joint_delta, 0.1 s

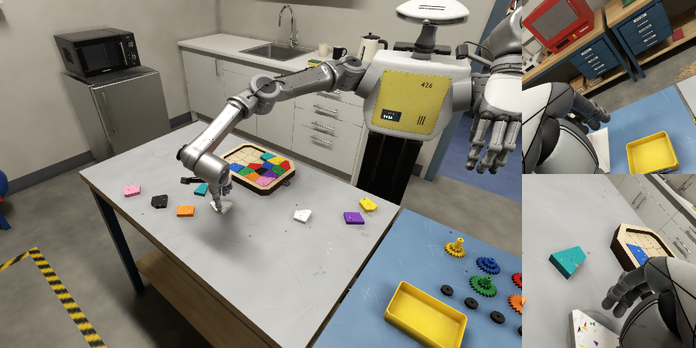R joints 79 53 -101 36 -81 107 -29, 634 -506 894, -2 -1 -100, -92 -39 2, 60, tips 12 13 134, 26 89 135, 7 89 135, -11 43 71. L joints 103 61 -67 119 81 -89 81, 615 117 1240, 0 0 -100, -100 0 0, 104, tips 9 10 133, 25 -112 135, 7 -113 135, -11 -113 131. Torso joints 704. Base. Camera 1261 -58 1543, -74 -34 -58, -42 91 0

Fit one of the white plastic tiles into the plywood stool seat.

R489490500485499490493499t500500500i500500500m500499500r500500500 L500499500499500500500500 B500500500
